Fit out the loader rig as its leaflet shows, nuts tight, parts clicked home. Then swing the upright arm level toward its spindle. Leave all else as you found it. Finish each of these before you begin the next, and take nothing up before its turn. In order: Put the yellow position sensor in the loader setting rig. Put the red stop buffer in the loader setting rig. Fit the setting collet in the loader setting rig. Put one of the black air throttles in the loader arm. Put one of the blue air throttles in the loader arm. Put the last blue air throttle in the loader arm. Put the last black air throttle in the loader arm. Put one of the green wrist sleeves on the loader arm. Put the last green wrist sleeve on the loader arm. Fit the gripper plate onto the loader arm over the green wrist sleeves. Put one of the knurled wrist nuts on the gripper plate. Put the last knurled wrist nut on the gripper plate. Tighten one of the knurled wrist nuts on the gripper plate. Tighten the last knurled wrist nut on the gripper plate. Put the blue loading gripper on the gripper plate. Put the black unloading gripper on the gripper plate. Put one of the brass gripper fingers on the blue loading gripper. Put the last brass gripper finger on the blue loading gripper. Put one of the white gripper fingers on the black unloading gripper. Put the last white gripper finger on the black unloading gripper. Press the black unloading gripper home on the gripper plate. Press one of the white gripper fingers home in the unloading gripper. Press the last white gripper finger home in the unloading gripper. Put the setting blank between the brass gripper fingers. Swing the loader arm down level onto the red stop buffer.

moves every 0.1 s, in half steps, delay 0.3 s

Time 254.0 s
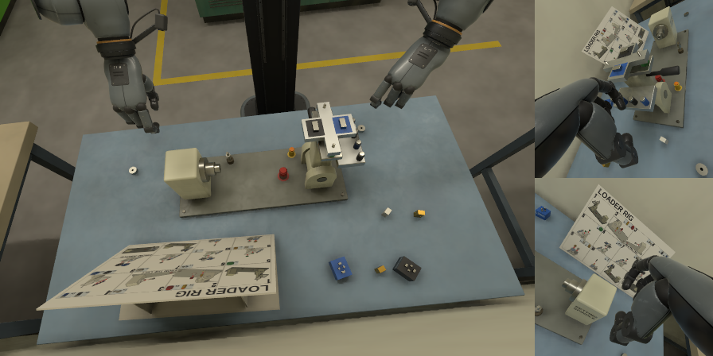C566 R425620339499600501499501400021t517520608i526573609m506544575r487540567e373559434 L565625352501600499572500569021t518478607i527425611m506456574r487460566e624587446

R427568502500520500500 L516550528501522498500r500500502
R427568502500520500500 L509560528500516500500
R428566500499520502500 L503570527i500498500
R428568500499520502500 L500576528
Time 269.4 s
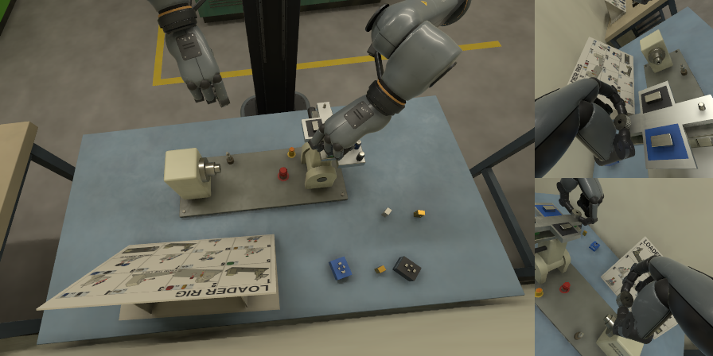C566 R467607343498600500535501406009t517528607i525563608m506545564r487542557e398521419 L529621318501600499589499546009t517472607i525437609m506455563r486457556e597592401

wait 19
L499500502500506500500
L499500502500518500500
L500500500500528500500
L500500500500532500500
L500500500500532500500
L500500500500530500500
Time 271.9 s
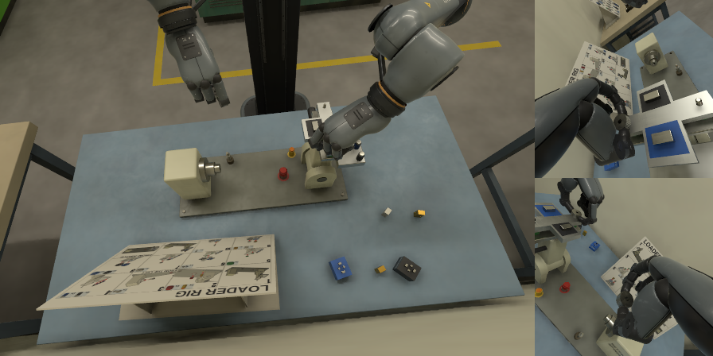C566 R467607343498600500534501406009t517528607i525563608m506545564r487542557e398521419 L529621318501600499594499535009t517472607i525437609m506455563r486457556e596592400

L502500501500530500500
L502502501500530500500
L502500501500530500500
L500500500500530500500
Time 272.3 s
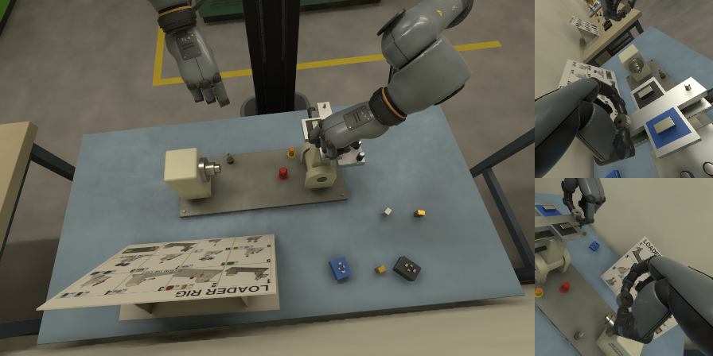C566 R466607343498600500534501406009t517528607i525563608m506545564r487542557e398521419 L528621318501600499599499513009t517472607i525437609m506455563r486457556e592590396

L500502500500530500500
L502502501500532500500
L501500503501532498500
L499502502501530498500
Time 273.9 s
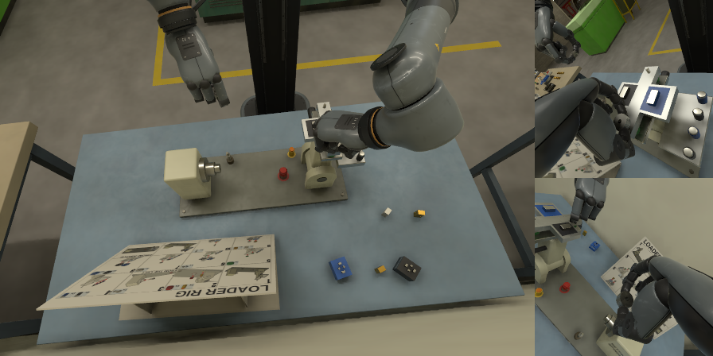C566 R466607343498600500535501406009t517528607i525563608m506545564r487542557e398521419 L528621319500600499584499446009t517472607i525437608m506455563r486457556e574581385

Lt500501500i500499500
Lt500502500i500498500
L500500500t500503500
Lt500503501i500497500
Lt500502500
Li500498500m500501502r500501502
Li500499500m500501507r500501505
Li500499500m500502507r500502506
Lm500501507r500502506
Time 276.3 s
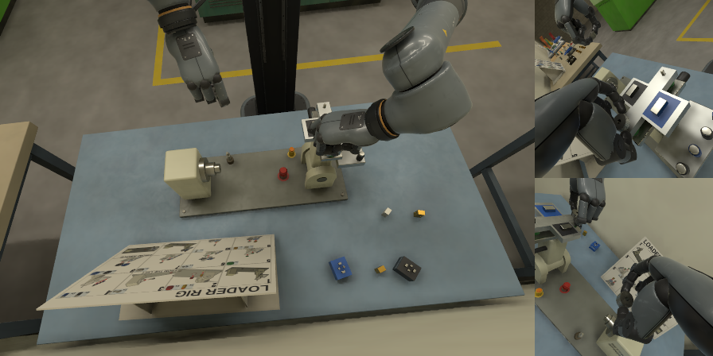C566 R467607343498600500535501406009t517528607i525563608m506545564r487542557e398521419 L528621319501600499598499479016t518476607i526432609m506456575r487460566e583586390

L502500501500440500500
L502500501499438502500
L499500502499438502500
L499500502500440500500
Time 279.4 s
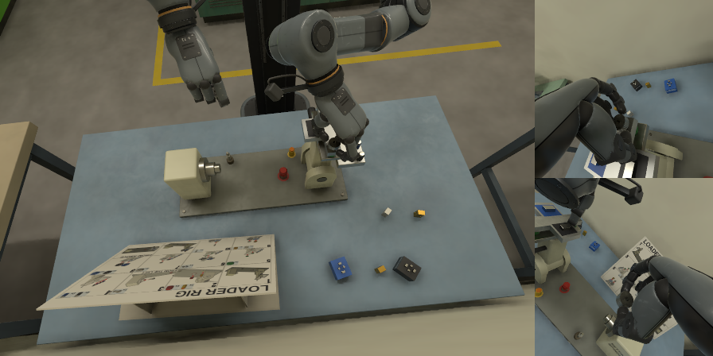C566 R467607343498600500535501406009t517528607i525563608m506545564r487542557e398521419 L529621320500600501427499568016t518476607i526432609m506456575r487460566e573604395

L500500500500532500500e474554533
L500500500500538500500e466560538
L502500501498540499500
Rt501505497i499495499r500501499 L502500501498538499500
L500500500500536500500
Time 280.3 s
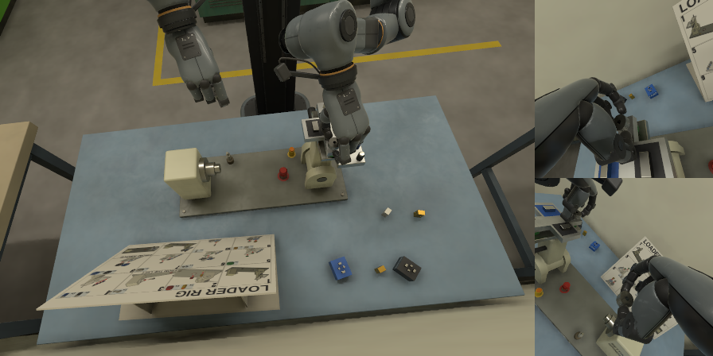C566 R467607343498600500535501406009t517529606i525564609m506545564r486543556e398521419 L529621319501600501461499592016t518476607i526432609m506456575r487460566e573614403

hold
Rt501503499
Lt500495500i500505500
hold
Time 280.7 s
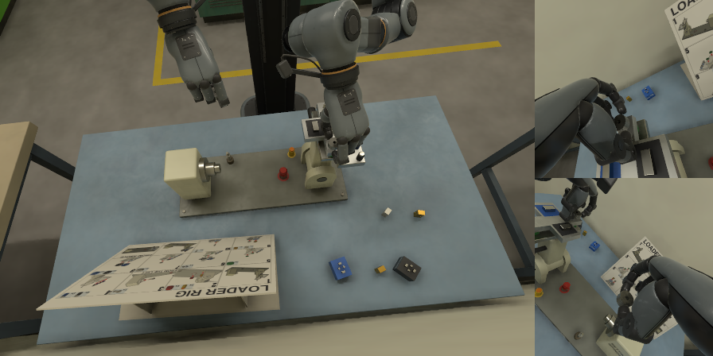C566 R466607343498600500535501406009t517529606i525564610m506545564r486543556e398521419 L529621319501600501462499592016t518476607i526432609m506456575r487460566e573615403

Li500505500
Lt500502500i500505500
Lt500501499i500502499
Lt500498499i500503498m500500497r500500498
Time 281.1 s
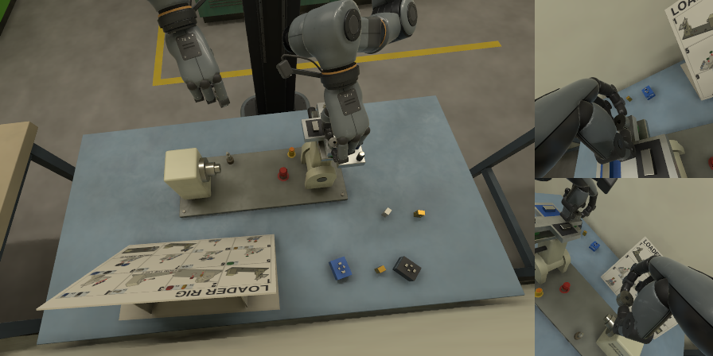C566 R466607343498600500535500406009t518529606i525564610m506545564r486543556e398521419 L529621319501600501462499592010t517473608i526436609m506456575r487460566e573615403

Lr500500497
Lt500499500i500501499m500500497
Lm500500497r500500497
Lm500500497
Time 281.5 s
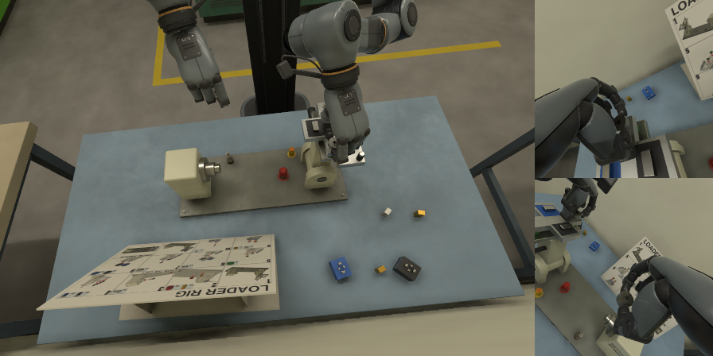C566 R467607343498600500535501406009t518529606i525564610m506545564r486543556e398521419 L529621319501600501462499592010t517473607i525437609m506456573r487460565e573614403

Lt500498500i500503500r500499498
Rt501503500i500493497
hold
hold
hold
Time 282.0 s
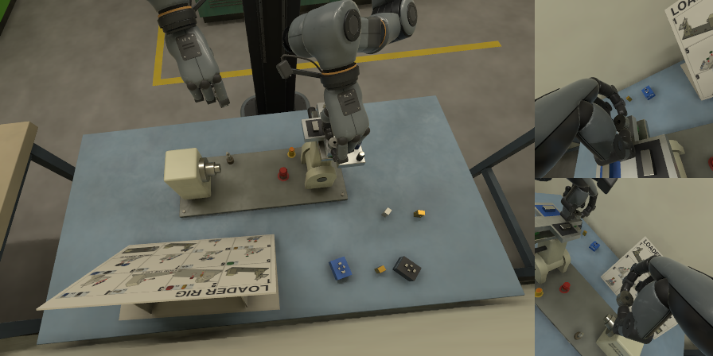C566 R466607343498600500535501406009t517529607i525564609m506545564r486543556e398521419 L529621319501600501462499592010t517473608i525437609m506456569r487459561e573614403

hold
hold
hold
hold
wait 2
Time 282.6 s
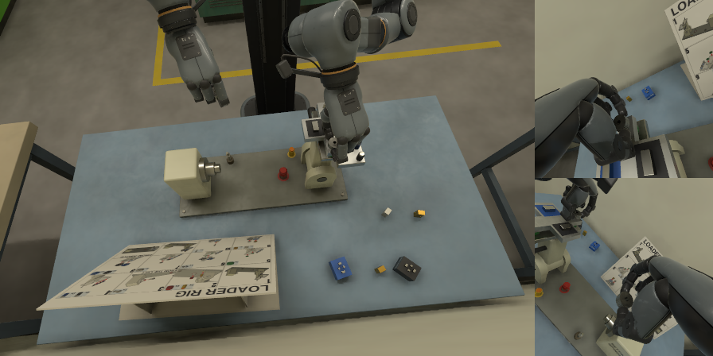C566 R466607343498600500535501406009t517528608i525563609m506545564r486543556e398521419 L529621319501600501462499592010t517473608i525437609m506456569r487459561e573614403

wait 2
L502500501500518500500
L500500500500546500500
L502500501500566500500
L503500502500570500500i500502498m500500499
L502500501499570502500t500498499i500503498r500500499
L502500501501568503500t500497499m500500498r500499498
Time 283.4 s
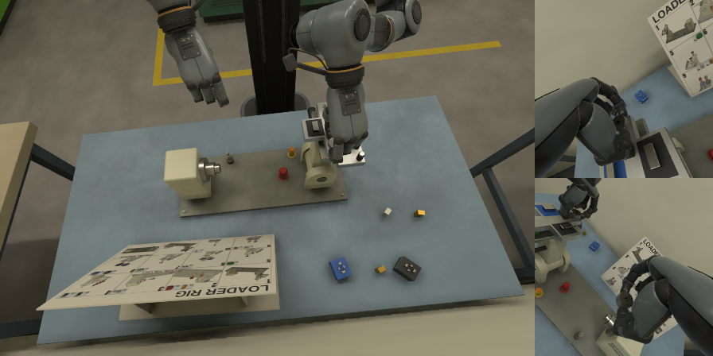C566 R466607343498600500535500406009t517528608i525563609m506545564r486543556e398521419 L529621319502600501490499600009t517473608i525438609m506456569r487459561e578615405

L502498501502566501500i500504499m500500498
L500498500500564500500t500497499m500500497r500499498
L501498498499560502500r500499498
L503498499499560502500t500496499i499505498m500499498r500499498
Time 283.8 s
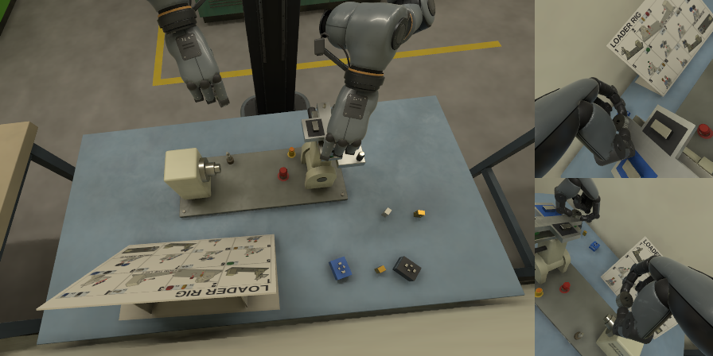C566 R466607343498600500534500406009t517528608i525563609m506545564r486543556e398521419 L529621319502600501540498592009t517472607i525437609m506456567r487458559e585612407

L502498501499560502500m500499498
L500500500502562501500r500500499
L503500499502566501500
L502498501500568500500
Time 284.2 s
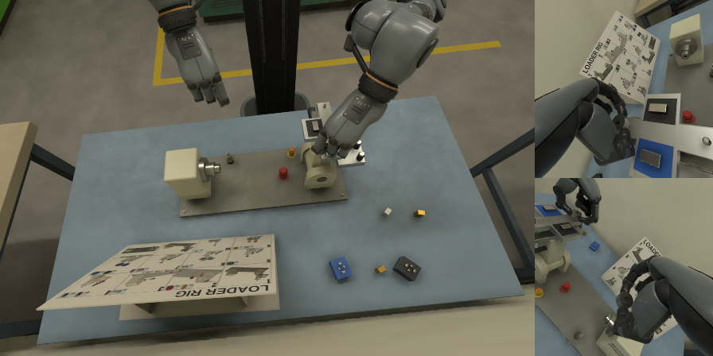C566 R466607343498600500534500406009t517528608i525563609m506545564r486543556e398521419 L529621319502600499576499565009t517472608i525438609m506455564r486457557e588608405

L500498500500568500500
L500498500500568500500
L500498500502568501500
L500498500502564501500
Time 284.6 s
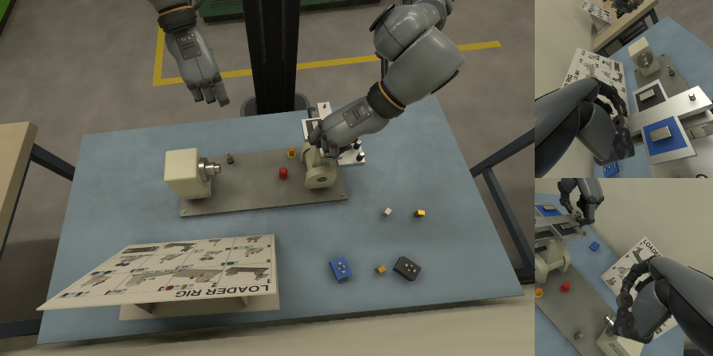C566 R466607343498600500534500406009t517528608i525563609m506545564r486543556e398521419 L528621319502600499598499521009t517472608i525438609m506455564r486457557e586601398

L500498500500560500500
L500500500500556500500
L500498500500554500500
L502498501500552500500
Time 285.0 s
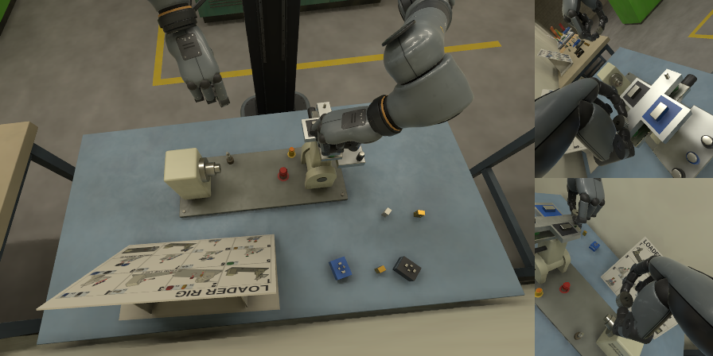C566 R467607343498600500535500406009t517528608i525563609m506545564r486543556e398521419 L528621319501600499598499478009t517472608i525438609m506455564r486457557e580595392

L500500500501552498500
L500498500501550498500t501497499i500504499m500500501
L499498502500550500500i500503499m500500502r500501501
L499498502498534499500r500501502
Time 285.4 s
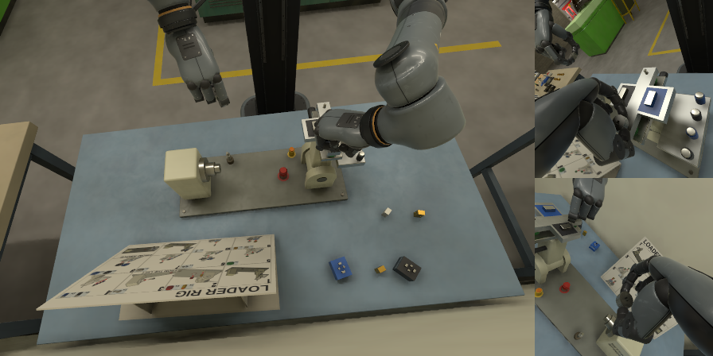C566 R467607343498600500535501406009t517528608i525563609m506545564r486543556e398521419 L528621319500600499581500442009t517472608i525438609m506455564r486457557e572586386

L500498500499514497500m500501502
Li500504498
L499500502500500500500t500498499i500503499
Lm500500501r500500501
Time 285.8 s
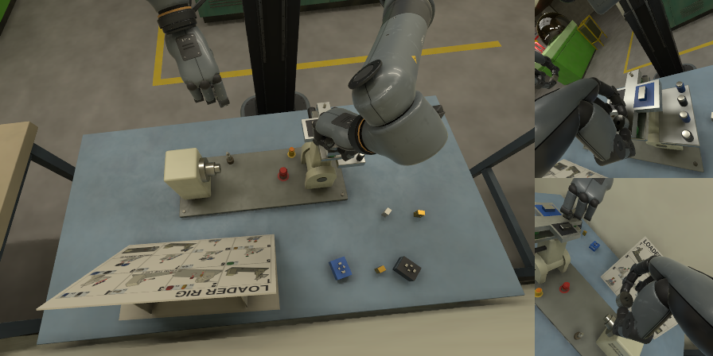C566 R466608343498600500535501406009t517528608i525563609m506545564r486543556e398521419 L528621320500600499560499420009t518472608i525438609m506455566r487458558e561578382

Li500502499
Lt500499500i500501500
Lt500501500i500499500m500500499r500500499
hold
L500500500t500502500i500498500
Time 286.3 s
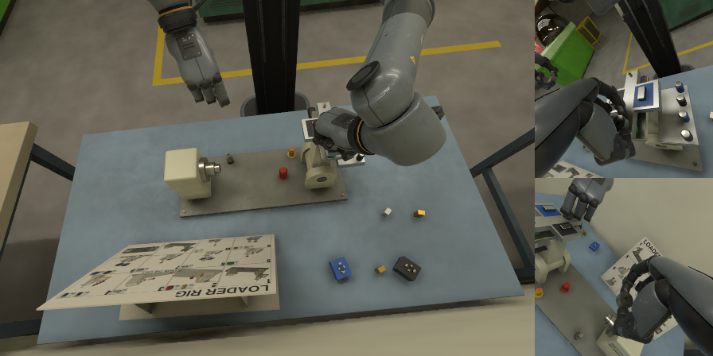C566 R467607343498600500535501406009t517528608i525563609m506545564r486543556e398521419 L528621320500600499560499420010t517473608i525437609m506456566r487458559e561577382

Lt500502500i500498500
Lt500505501i500496500
Lt500503500i500495500m500500501r500500501
Lt500500499m500500505r500501504
Lm500500506r500501505
Lm500500506r500501505
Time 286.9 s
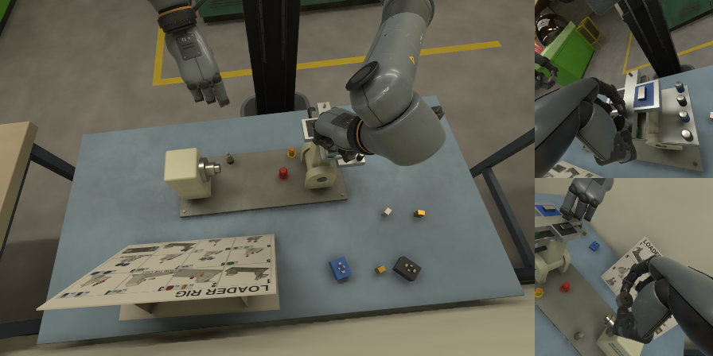C566 R466607343498600500534501406009t517528608i525563609m506545564r486543556e398521419 L528621320500600499560499420016t517477609i526433609m506456566r487458559e561577382

Lm500500504r500501504
Lr500500503
Lr500500502
Lm500500501
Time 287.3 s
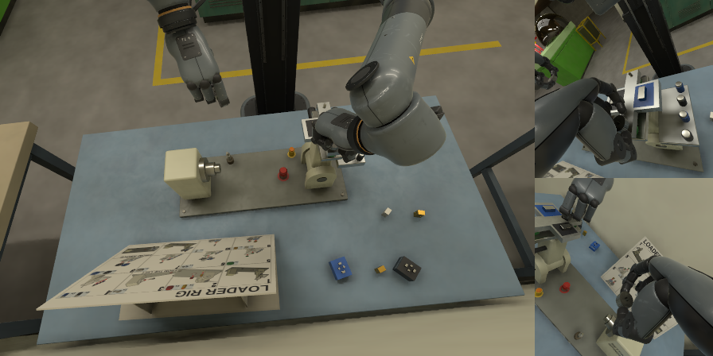C566 R466607343498600500534501406009t517528608i525563609m506545564r486543556e398521419 L528621320500600499560499420016t517476607i526431610m506456573r487460565e561577382

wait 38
L499500502500518500500e488468493
Rt501504499i500494496 L499500502500534500500e467442490
L499500502500536500500e442438489
Re500502500 L499502502500530500500e418450499
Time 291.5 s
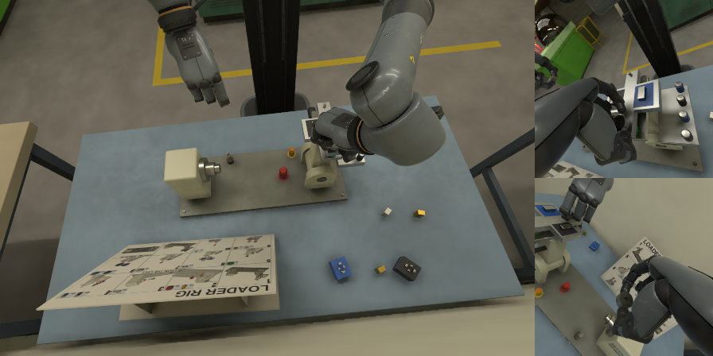C566 R467607343498600500535501406009t517528608i525563609m506545564r486543556e398521419 L528621320500600499559499419016t518476607i526431610m506456575r487460566e560575382

L500498500500520500500e432472502
L502494497
L503498499498502499500
hold
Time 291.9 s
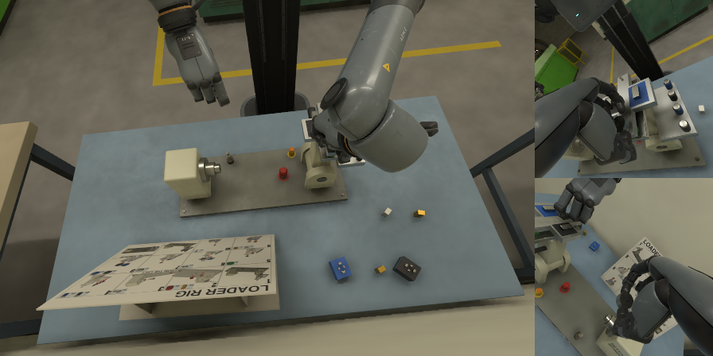C566 R466608343498600500534501406010t517527608i525562608m506545564r486543556e398521418 L528622320500600499537500407016t517476607i526431609m506456575r487460567e546565381

L502500501
hold
hold
hold
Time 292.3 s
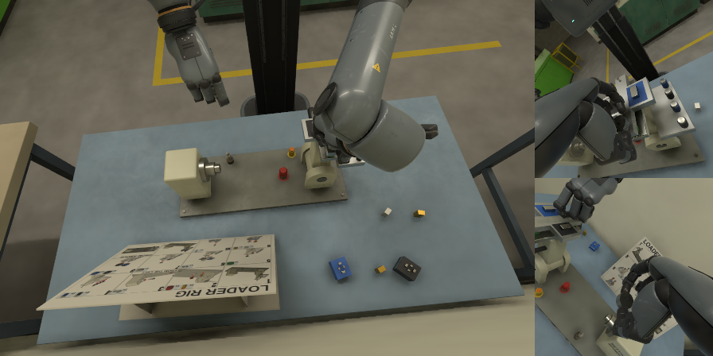C566 R467607343498600500535501406010t517527608i525562608m506545564r486543556e398521418 L528621320499600499536499407016t517476607i526431609m506456575r487460567e546565381

hold
Lt500496500i500504499
Lt500495500i500506499
hold
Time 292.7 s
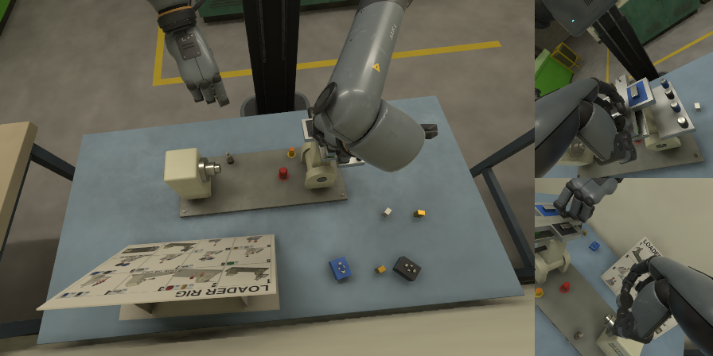C566 R466607343498600500535501406010t517527608i525562608m506545564r486543556e398521418 L528621320500600499536499407016t517476607i526431609m506456575r487460567e546565381

Lt500502500i500505500
Li500504500
Li500499500
Lt500498499i500501499m500500499r500500499
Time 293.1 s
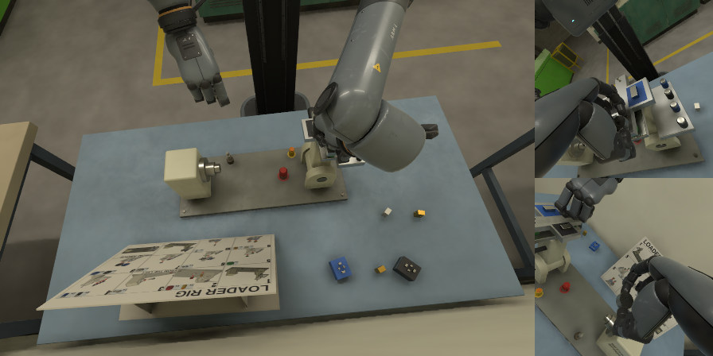C566 R467608343498600500535501406010t517527608i525562608m506545564r486543556e398521418 L528621320500600499536499407010t517473608i525437608m506456575r487460567e546564381

Lm500500497r500500497
Rt501505498i500496498
Lt500498500i500502500m500500497r500500497
Lm500500497
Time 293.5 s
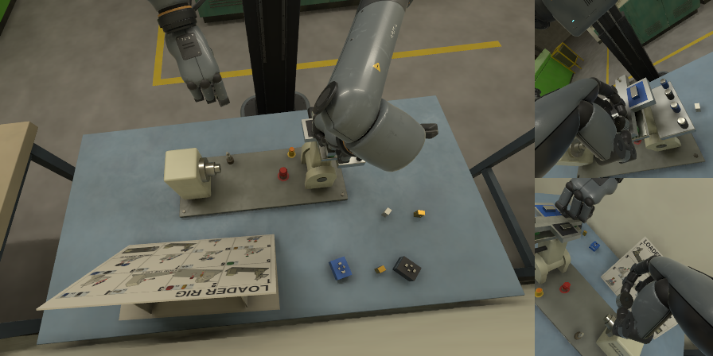C566 R467607343498600500535501406010t517527608i525562608m506545564r486543556e398521418 L528621320500600499536499407011t517474607i525438608m506456574r487460566e546565381

Lr500499498
Lt500498499i500502499m500500498
Lm500500498r500499498
Lt500497499i500503499m500500498
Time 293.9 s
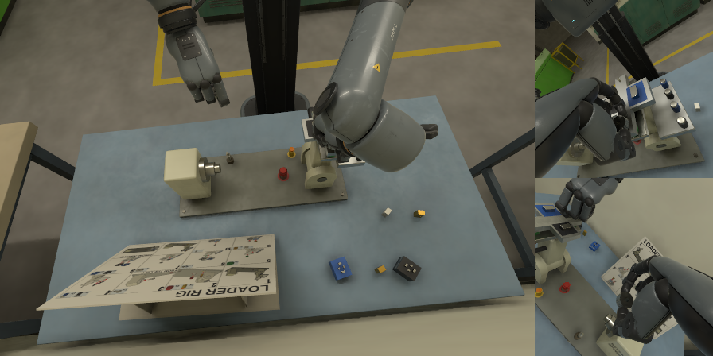C566 R467607343498600500535501406010t517527608i525562608m506545564r486543556e398521418 L528621320500600499536499407009t517473608i525438609m506456570r487460563e546564381

Lm500500498r500500498
Li500504498m500500497r500499498
Lr500499497
L500498500m500499498
Lm500499498
L500498500
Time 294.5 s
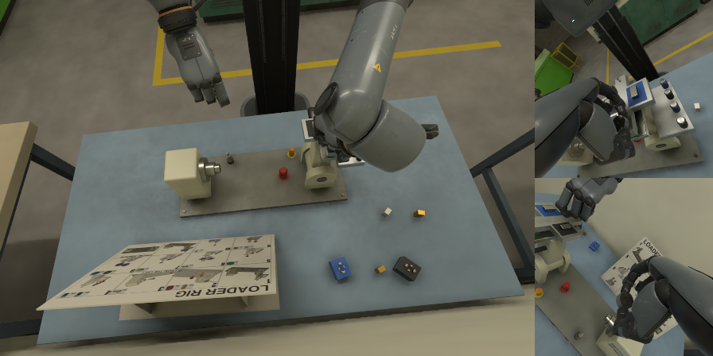C566 R467607343498600500535501406010t517528608i525562608m506545564r486543556e398521418 L528621320500600499536499407008t517472608i525439608m506456566r487458559e546564381

hold
hold
hold
hold
hold
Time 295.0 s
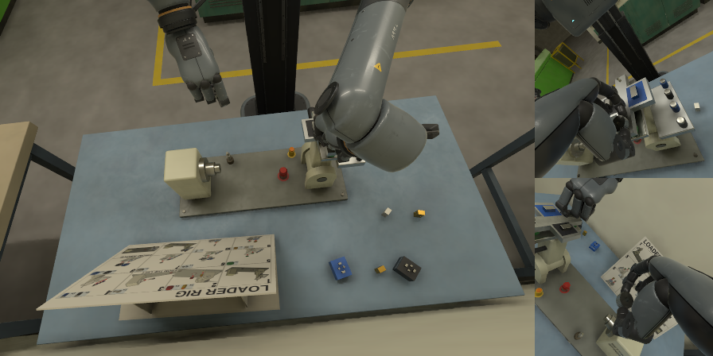C566 R467607343498600500535501406010t517528608i525562608m506545564r486543556e398521418 L528621320500600499536499407009t517472608i525439609m506455564r486458557e546564381

L500496500
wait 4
L500500500i500502499
Lt500499500i500501500
Lt500501500i500499500
Lt500502500i500499500
Lt500503500i500498499
Lt500503500i500498499
Lt500503500i500496500
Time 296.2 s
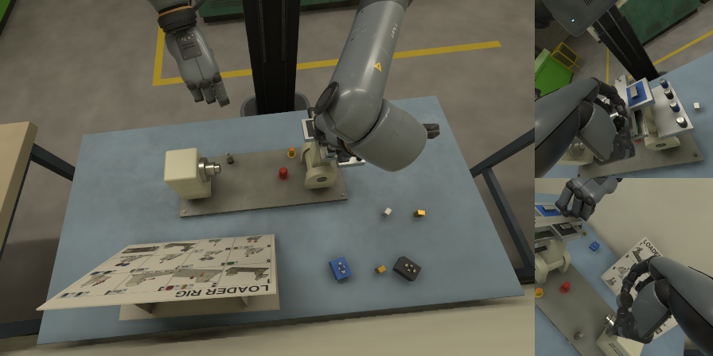C566 R467607343498600500534501406010t517528608i525562608m506545564r486543556e398521418 L528621320500600498536499407011t517473608i525437609m506455564r486458557e545564381

Lt500501500i500496501m500501502r500501502
Lm500500506r500501505
Lm500500506r500501505
Li500499500m500500506r500501505
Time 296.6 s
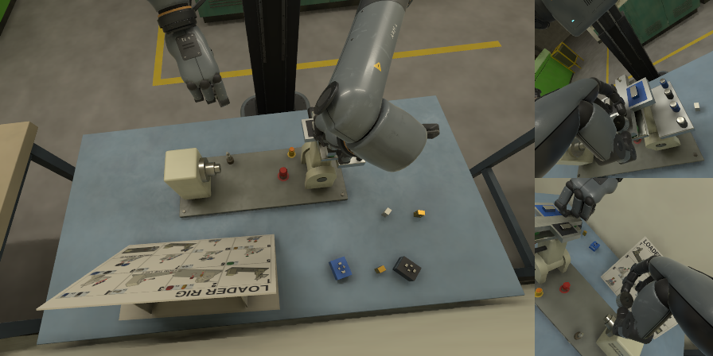C566 R466607343498600500534501406010t517528608i525562608m506545564r486543556e398521418 L528621319500600498536499407016t517477608i526433609m506455564r487458558e545564381

Rt501505497i499496499 Lm500500505r500501505
Lm500501504
hold
hold
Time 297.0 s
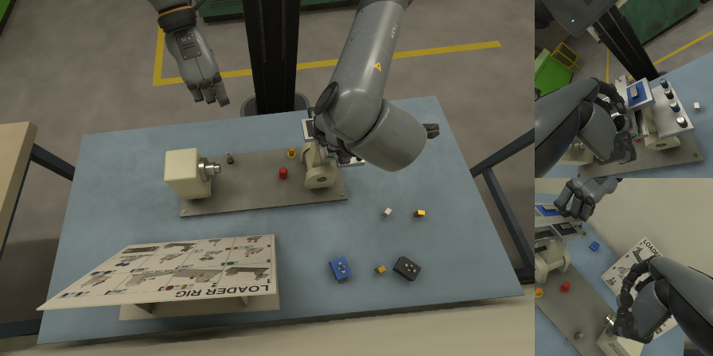C566 R466607343498600500534501406009t517528608i525563608m506545564r486543556e398521418 L528621320500600498536499407016t517476608i526432609m506456572r487460564e545564381

Lm500500501
hold
hold
hold
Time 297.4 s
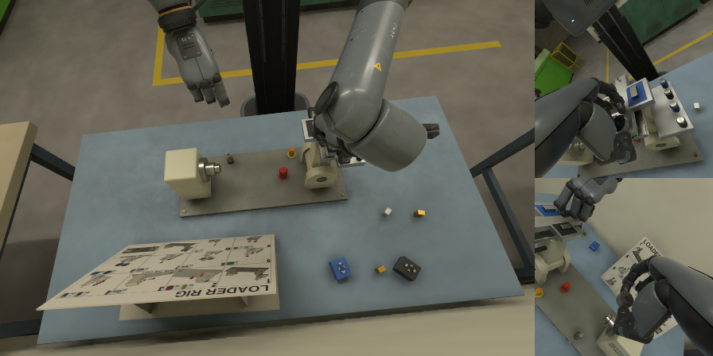C566 R467607343498600500535501406009t517529607i525563609m506545564r486543556e398521418 L528621320500600498536499407016t517476608i526431609m506457575r487460566e545564381

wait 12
Rt501503499i499494497
hold
hold
hold
hold
hold
hold
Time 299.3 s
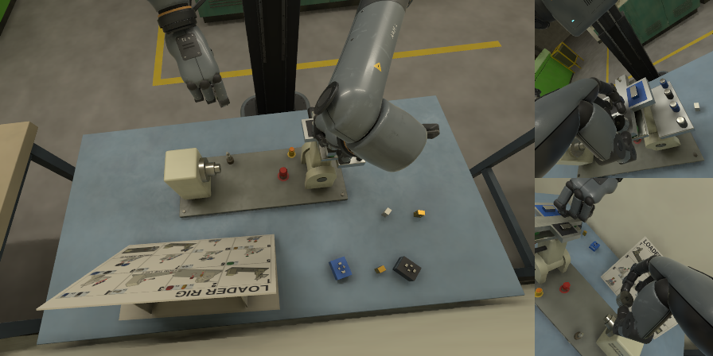C566 R467607343498600500535501406009t517528607i525563609m506545564r486543556e398521418 L528621320500600498536499407016t517476608i526431609m506457575r487460566e545564381

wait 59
Rt501503500i499493497
hold
hold
hold
hold
hold
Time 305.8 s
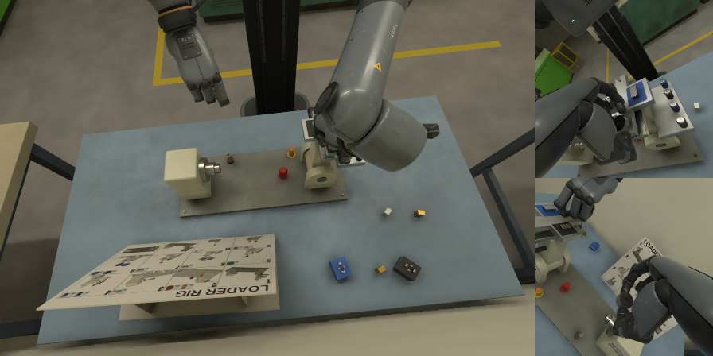C566 R467607343498600500535501406010t517527608i525562609m506545564r486543556e398521418 L528621320500600498536499407016t517476608i526431609m506457575r487460566e545564381

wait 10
Rt502505498i500495497
hold
hold
hold
hold
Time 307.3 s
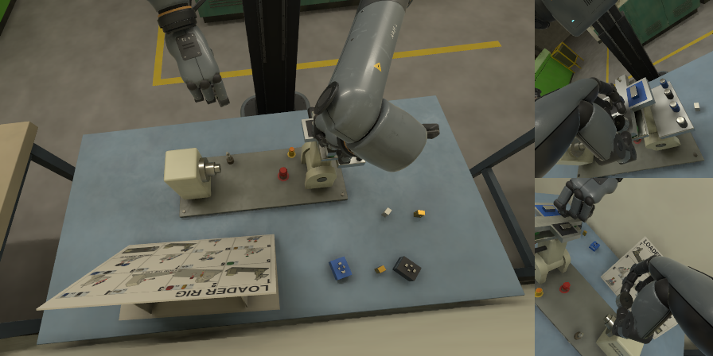C566 R467607343498600500535501406010t518527608i525562608m506545564r486543556e398521418 L528621320500600498536499407016t517476608i526431609m506457575r487460566e545564381

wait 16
Rt500505498i499496499
hold
hold
hold
hold
